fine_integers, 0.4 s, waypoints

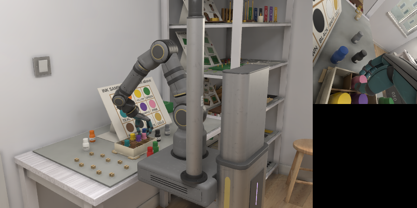R 363 -67 72, 0 0 -100, -50 -86 0, 20, tips 12 23 105, 18 54 105, 3 56 105. Base. Camera -536 922 559, 62 -75 -25, -77 -63 -2
36317,-6653,7220,30316,-8210,11,1959,1207,2276,10466,1799,5378,10536,330,5612,10534,0,0,0

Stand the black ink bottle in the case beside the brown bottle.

36079,-7695,10434,30347,-8082,20,3353,1208,1571,10466,1798,6220,10537,330,6303,10535,6,16,-1
